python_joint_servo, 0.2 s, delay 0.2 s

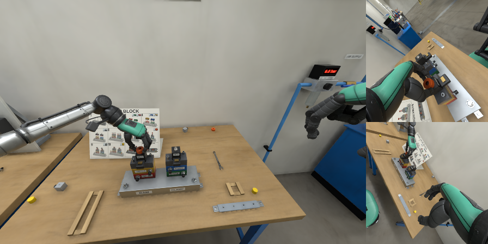R joints 131 106 -79 132 115 -95 4, 271 -328 444, -1 -1 -100, 86 50 -1, 54, tips 15 13 124, 24 81 125, 6 81 125, -10 40 66, -21 39 60. L joints 85 39 -82 72 118 -75 -67, 535 123 221, -1 -1 -100, 10 100 -1, 23, tips 15 -29 124, 24 -67 125, 6 -67 125, -10 -42 57, -22 -42 51. Torso joints 320. Base. Camera 115 -10 600, 85 -10 -52, -11 -99 1
right.servo_j([2.284, 1.850, -1.378, 2.302, 2.009, -1.653, 0.070])
right.gripper.move(0.054)
right.move_thumb(0.015, 0.013, 0.124)
right.move_index(0.024, 0.081, 0.125)
right.move_middle(0.006, 0.081, 0.125)
right.move_ring(-0.010, 0.040, 0.066)
right.move_little(-0.021, 0.039, 0.060)
left.servo_j([1.488, 0.677, -1.432, 1.261, 2.053, -1.304, -1.168])
left.gripper.move(0.023)
left.move_thumb(0.015, -0.029, 0.124)
left.move_index(0.024, -0.067, 0.125)
left.move_middle(0.006, -0.067, 0.125)
left.move_ring(-0.010, -0.042, 0.057)
left.move_little(-0.022, -0.042, 0.051)
torso.move(0.320)
base.move(0.000, 0.000, 0.000)

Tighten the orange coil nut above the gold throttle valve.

right.servo_j([2.283, 1.853, -1.380, 2.305, 2.008, -1.651, 0.070])
right.move_ring(-0.010, 0.040, 0.065)
left.servo_j([1.486, 0.715, -1.439, 1.322, 2.031, -1.234, -1.058])
left.gripper.move(0.026)
left.move_thumb(0.015, -0.028, 0.124)
left.move_index(0.024, -0.069, 0.125)
left.move_middle(0.006, -0.069, 0.125)
left.move_ring(-0.010, -0.041, 0.057)
left.move_little(-0.021, -0.041, 0.051)
torso.move(0.322)
